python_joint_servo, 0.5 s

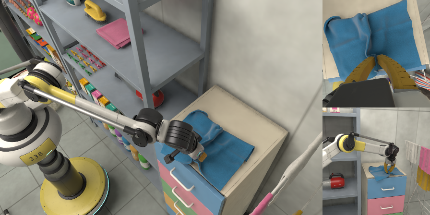R joints -28 64 106 19 80 -65, 707 457 1042, 0 37 -93, 100 2 1, 7. Torso joints 215. Camera 1016 84 1927, -51 37 -78, 67 74 -8
arm.servo_j([-0.489, 1.111, 1.852, 0.340, 1.397, -1.131])
arm.gripper.move(0.007)
torso.move(0.215)

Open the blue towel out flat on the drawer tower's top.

arm.servo_j([-0.489, 1.126, 1.876, 0.340, 1.397, -1.131])
arm.gripper.move(0.008)
